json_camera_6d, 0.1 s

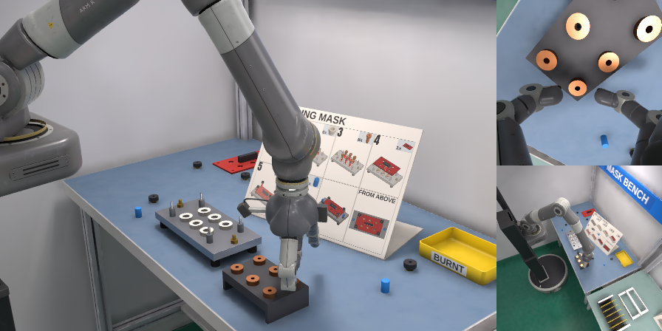R 86 212 1175, 3 94 35, 20 -35 91, 40, tips 0 -33 158, 30 125 157, 0 30 160, -30 123 159. Base. Camera 685, -3 -93 -36
{"arm": {"position": [0.086, 0.212, 1.175], "rotation": [-0.979, -0.042, 0.200, 0.201, -0.351, 0.914], "gripper": 0.040, "thumb": [0.000, -0.033, 0.158], "index": [0.030, 0.125, 0.157], "middle": [0.000, 0.030, 0.160], "ring": [-0.030, 0.123, 0.159]}, "base": [0.000, 0.000, 0.000]}

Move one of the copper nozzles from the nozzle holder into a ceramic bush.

{"arm": {"position": [0.086, 0.213, 1.175], "rotation": [-0.979, -0.038, 0.200, 0.201, -0.352, 0.914], "gripper": 0.039, "thumb": [0.000, -0.033, 0.158], "index": [0.030, 0.125, 0.157], "middle": [0.000, 0.031, 0.160], "ring": [-0.030, 0.126, 0.156]}, "base": [0.000, 0.000, 0.000]}
